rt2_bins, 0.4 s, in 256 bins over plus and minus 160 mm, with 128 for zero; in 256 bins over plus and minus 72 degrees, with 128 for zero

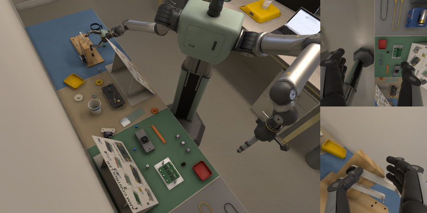R 80 -778 1033, 82 -57 0, -37 -53 77, 55, tips 0 -34 144, 23 38 146, 0 38 147, -23 38 146. L 559 365 1327, 0 0 -100, 77 -63 0, 126, tips 0 76 145, 23 -74 147, 0 -74 147, -23 -74 147. Base. Camera 1077 73 2160, -52 -14 -84, -38 92 8

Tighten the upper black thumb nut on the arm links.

0 125 123 122 128 128 128 122 128 125 128 128 128 128 128 128 128 128 128 128 128 128 128 128 128 128 0 128 128 128 128 128 128 128 128 128 128 128 128 128 128 128
